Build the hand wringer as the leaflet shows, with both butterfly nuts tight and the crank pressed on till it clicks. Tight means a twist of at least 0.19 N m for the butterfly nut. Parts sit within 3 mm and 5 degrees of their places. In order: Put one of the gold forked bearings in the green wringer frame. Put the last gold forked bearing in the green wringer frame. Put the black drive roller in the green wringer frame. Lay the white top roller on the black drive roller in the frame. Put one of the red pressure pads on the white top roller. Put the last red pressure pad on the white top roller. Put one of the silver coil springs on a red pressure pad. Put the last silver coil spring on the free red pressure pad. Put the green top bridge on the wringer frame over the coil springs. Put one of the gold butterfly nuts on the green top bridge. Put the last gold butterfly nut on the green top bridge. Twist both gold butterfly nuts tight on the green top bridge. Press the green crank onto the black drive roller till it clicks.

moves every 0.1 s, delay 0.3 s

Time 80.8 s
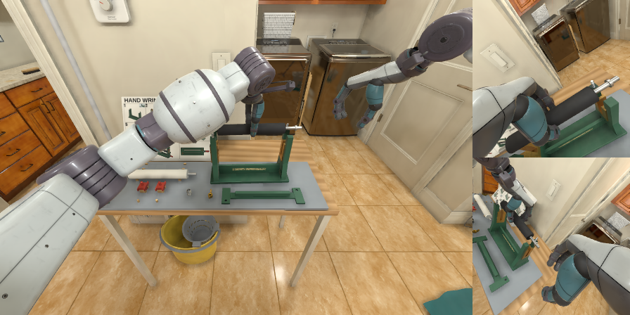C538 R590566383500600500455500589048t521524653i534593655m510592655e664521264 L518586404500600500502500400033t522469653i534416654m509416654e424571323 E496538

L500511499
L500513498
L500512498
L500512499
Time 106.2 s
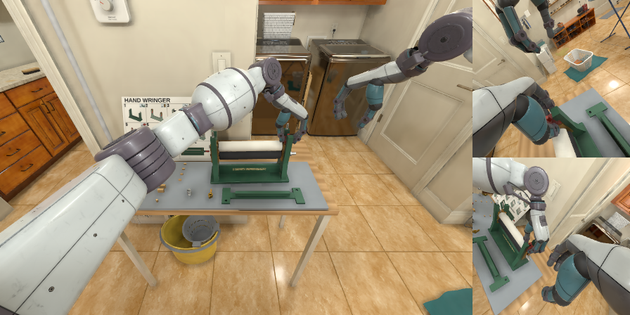C538 R590566383500600500455500589048t521524653i534593655m510592655e664521265 L553597404498600500400498496023t522465653i533422655m510422654e452563328 E496538

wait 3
Lt504465487i498518493m498518492
L500501500t502482495i499509497m498509496
L501502499t500501500i499500500m500501500
Li499499500m500499500
Li500499500
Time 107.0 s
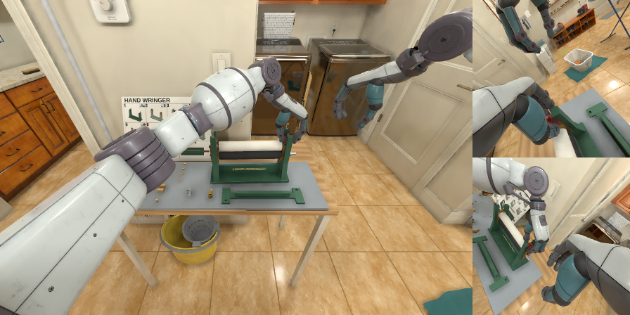C538 R590566383500600500455500589048t521524653i534593655m510592655e664521264 L552596404498600500400498496023t522466653i533422655m510422654e452563327 E496538

Lt501500500i500499500m500499500
Lt501501500i500498500m500499500
Lt501504500i500494500m500494500
Lt500508500i500491500m500490500
Lt500512500i501489500m499489500
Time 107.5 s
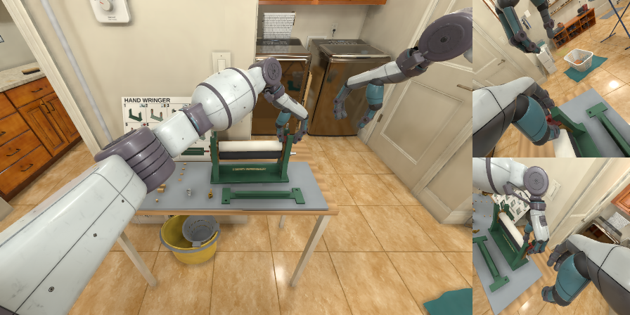C538 R590566383500600500455500589048t521524653i534593655m510592655e664521265 L553597404498600500400498496028t522468653i533420655m510420655e452563328 E496538

Lt500516500i501489500m499489500
Lt500519500i500489500m499490500
Lt500520500i500489500m500489500
Lt500520499i500489500m500490500
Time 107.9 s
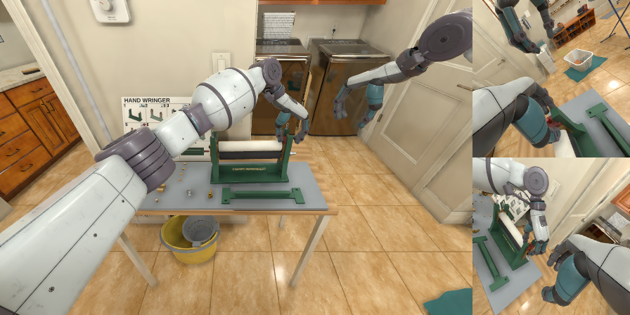C538 R590566383500600500455500589048t521524653i534593655m510592655e664521265 L553597404498600500400498496045t522475653i533410655m510409655e452563328 E496538

Lt500514499i500493500m500493500
hold
Lt500498500
Lt500490501
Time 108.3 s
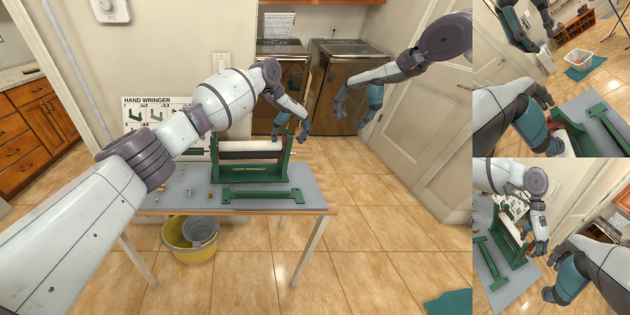C538 R590566383500600500455500589048t521524653i534593655m510592655e664521264 L553597404498600500400498496081t522498652i534396655m509397655e452563327 E496538

Lt500489501
Lt500491501
Lt500493501
Lt500494501
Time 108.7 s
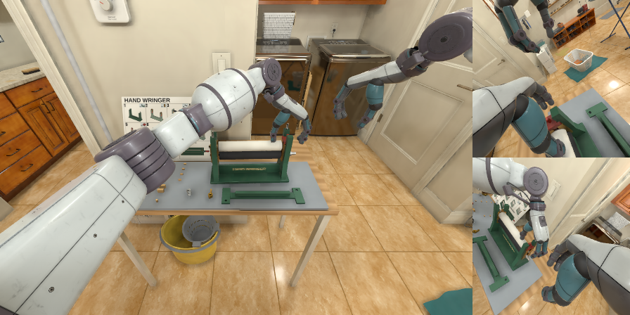C538 R590566383500600500455500589048t521524653i534593655m510592655e664521264 L553597404498600500400498496082t521497652i533395655m509395655e452563327 E496538

L501500500
L501494500
L500485500t500497500
L494474497t500500499
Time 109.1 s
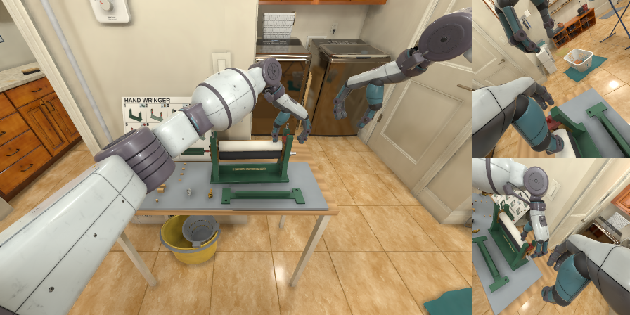C538 R590566383500600500455500589048t521524653i534593655m510592655e664521265 L553597404497600500400497495076t521491654i533395655m509395655e452563328 E496538

L485466493t500502500
L471471488500501500500t500503500
L458485482t500502500e454503496
L450498480e445511492
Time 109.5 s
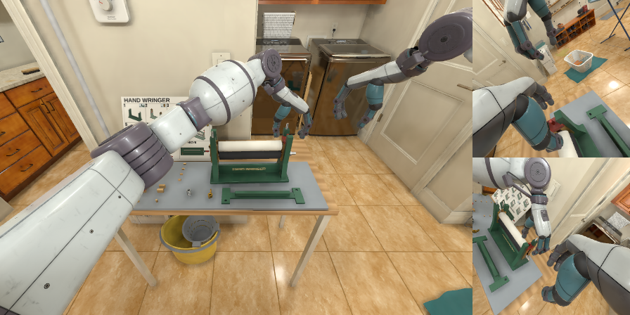C538 R590566383500600500455500589048t521524653i534593655m510592655e664521264 L551589403498600500400498496072t522487653i533395655m509395655e451560328 E496538

L449504480e446515489
L450508480499501499500e448517486
L451511480e450517484
L450513480e453516482
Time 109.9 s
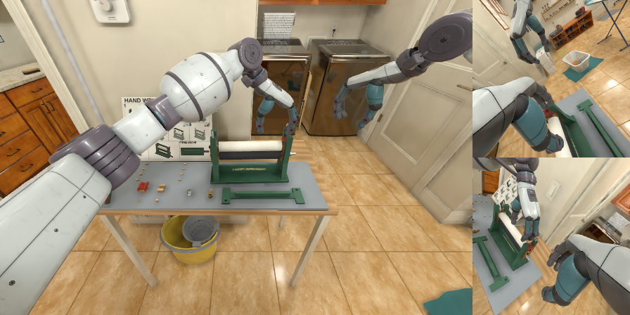C538 R590566383500600500455500589048t521524653i534593655m510592655e664521264 L534583396498600501400498496075t521490653i533395655m509394655e433561327 E496538

L449516481e454516479
L448515484e457514478
L448517487499501500500e459513477
L448517489e462511477
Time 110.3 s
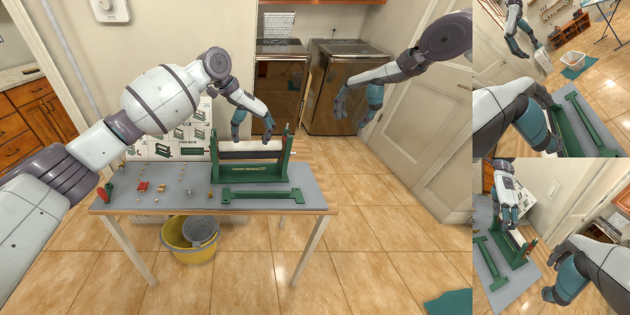C538 R590566383500600500455500589048t521524653i534593655m510592655e664522264 L513588387499600502400499497075t521490653i533395655m509394655e411568320 E496538

L449516490e464509476
L449515492e466507476
L449514494499501500500
L448514497
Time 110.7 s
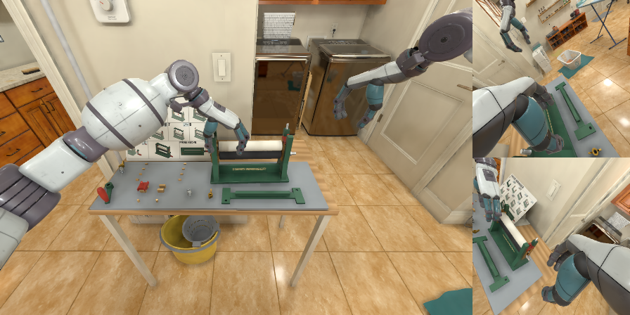C538 R590566383500600500455500589048t521524653i534593655m510592655e664522264 L491594382499600502400499498075t521490653i533395655m509394655e393574310 E496538

L449512501
L449514504
L449515506e481499483
L448515508500501500500e483498485
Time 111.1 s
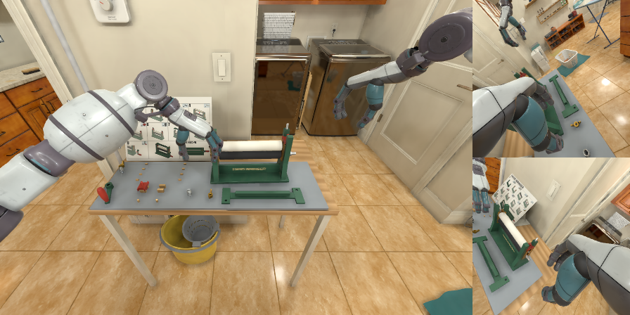C538 R590566383500600500455500589048t521524653i534593655m510592655e664522264 L469600380499600501400499499075t521490653i533395655m509394655e379577300 E496538

L449515509e486498488
L449517509
L449516510
L449518509
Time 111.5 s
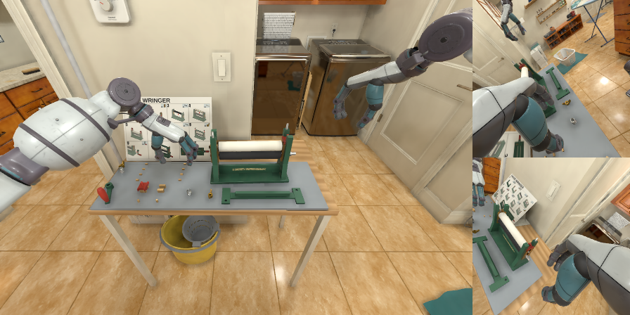C538 R590566383500600500455500589048t521524653i534593655m510592655e664521264 L447606383500600501400500500075t521490653i533395655m509394655e371577292 E496538

L451520508500501501500
L457522505e493500492
L465525501e493501492
L476523498
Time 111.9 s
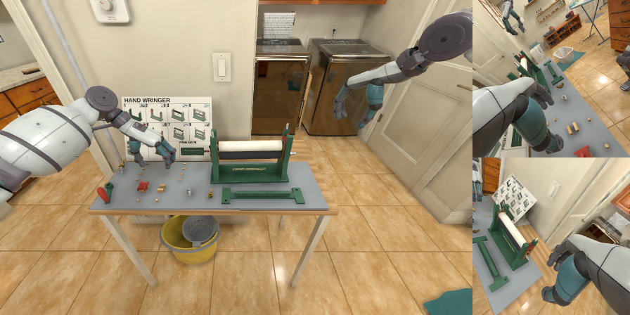C538 R590566383500600500455500589048t521524653i534593655m510592655e664521264 L425613387500600501400500500075t521490653i533395655m509394655e366578287 E496538

L486518497
L494510498
L498504499500500500500
hold
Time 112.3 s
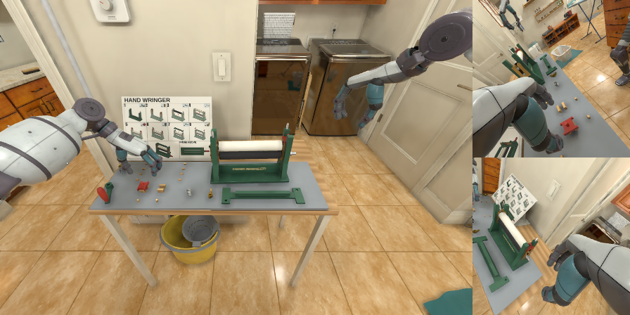C538 R590566383500600500455500589048t521524653i534593655m510592655e664521264 L412623387500600501400500501075t521490653i533395655m509394655e364579284 E496538

hold
L500501499
L499506495t500496500i500503500m500504500
L499512491t500493500i500507500m500507500
L498518489t500490500i500510500m500510500
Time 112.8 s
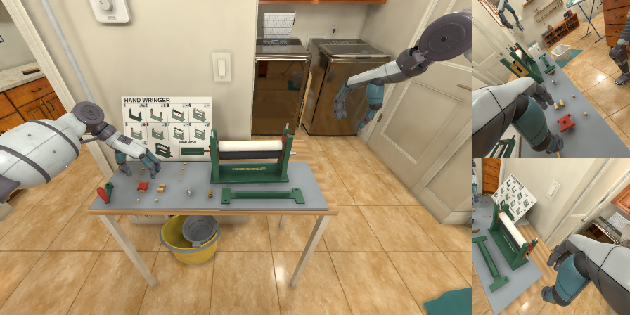C538 R590566383500600500455500589048t521524653i534593655m510592655e664521264 L411625387500600501400500501075t521490653i533395655m509394655e364580283 E496538

L498522490t500489500i500511500m500511500
L498521494t500490500i500511500m500512500
L499516497t500491500i500511500m500511500
L500508500t500491500i500511500m500511500
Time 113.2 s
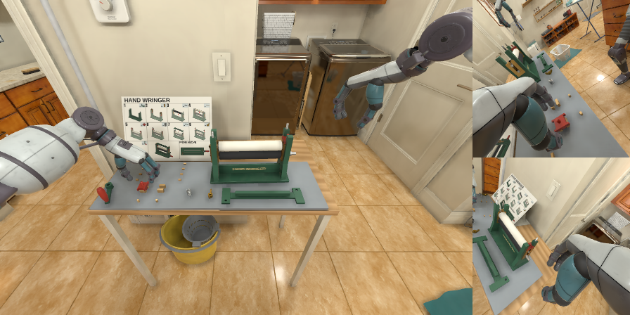C538 R590566383500600500455500589048t521524653i534593655m510592655e664521264 L410629384500600501400500501063t521484653i533401655m509401655e362582280 E496538

Lt500490500i500511500m500511500
Lt500490500i500506500m500505500
Lt500490500i500506500m500506500
Lt500494498i500504498m500504498
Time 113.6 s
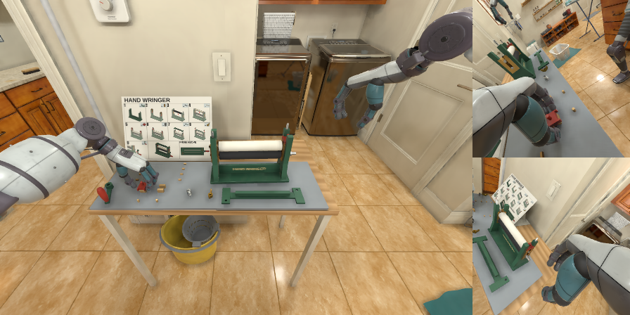C538 R590566383500600500455500589048t521524653i534593655m510592655e664521264 L410636382500600501400500501037t522472653i533415655m509415655e362585278 E496538

Lt502480493i498512496m499512495
L500499500t504466486i497519493m499518491
L500491500t504462485i497519494m499518492
L501480500t504462485i498520493m499518492
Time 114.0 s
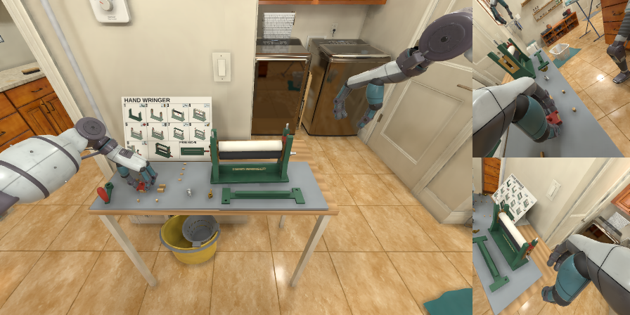C538 R590566383500600500455500589048t521524653i534593655m510592655e664521264 L410636382500600501400500501026t521466654i534420655m509420655e362585278 E496538

L503466501e496485504
L506456502m498519491e497481507
L510450504e500481510
L516450505e504483513
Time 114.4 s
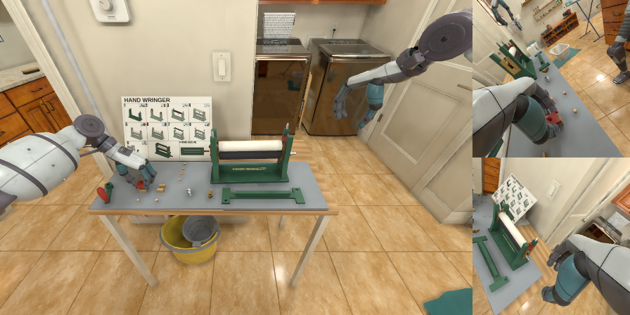C538 R590566383500600500455500589048t521524653i534593655m510592655e664521264 L410632382500600501400500501023t522465653i533421655m510422654e361584278 E496538

L522452506e507484516
L526455507e509484518
L531459509
L534462511
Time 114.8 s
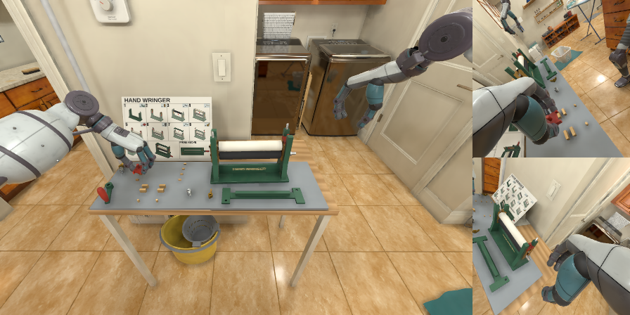C538 R590566383500600500455500589048t521524653i534593655m510592655e664521265 L414612383500600501400500501023t522465653i535422654m510421654e361576282 E496538

L538465512500499500500
L540468513
L543470513
L544473512500500500500e525485526
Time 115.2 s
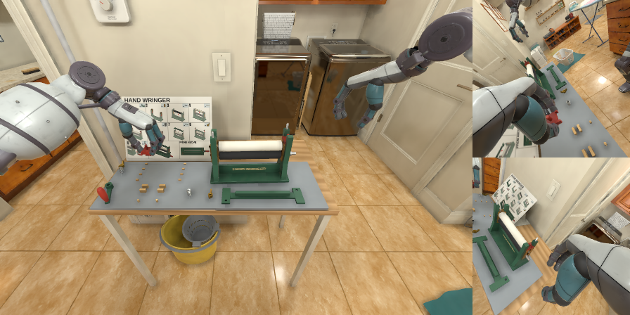C538 R590566383501600500455500589048t521524653i534593655m510592655e664521265 L427594387500600501400500501023t522465653i535422654m510421654e366570290 E496538

L546476513e526485525
L548479514e529487525
L550484515e533489525
L550486516e534489523
